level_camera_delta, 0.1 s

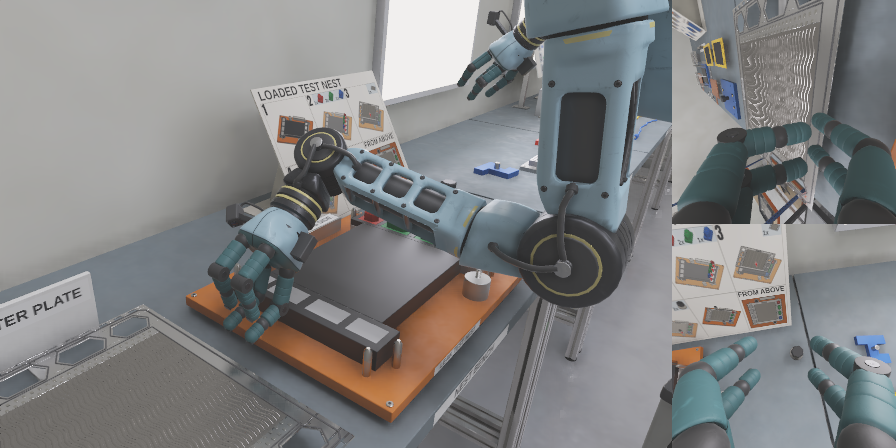R 307 177 1122, -44 76 47, 73 0 69, 50, tips 19 -33 131, 19 33 131, -19 33 131, -19 -33 131. L -107 342 492, -47 64 -61, 39 77 51, 4, tips 19 34 131, 19 14 110, -19 14 110, -19 33 131. Base. Camera 449, 2 41 91, 100 -4 0

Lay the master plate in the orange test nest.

R500500500500500500501t500500500i500500500m500500500r500500500 L500521500t500500500i500501500m500500500r500500500 B500500500
